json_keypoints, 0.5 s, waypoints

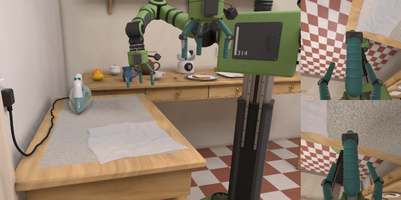R 257 -415 124, -1 11 -99, 4 -99 -11, 102. L 484 -73 275, 0 0 -100, 0 -100 0, 102. Camera 1079 130 328, -83 -50 -26, -52 85 1
{"right": {"points": [257.5, -428.3, 243.0, 254.5, -354.2, 130.7, 259.0, -475.3, 116.8]}, "left": {"points": [484.3, -73.2, 395.2, 484.3, -134.3, 275.3, 484.3, -12.3, 275.2]}}

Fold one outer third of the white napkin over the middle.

{"right": {"points": [299.5, -334.6, 169.7, 271.0, -269.5, 55.4, 326.1, -377.8, 45.0]}, "left": {"points": [484.5, -73.4, 395.0, 484.5, -134.3, 275.0, 484.5, -12.3, 275.0]}}
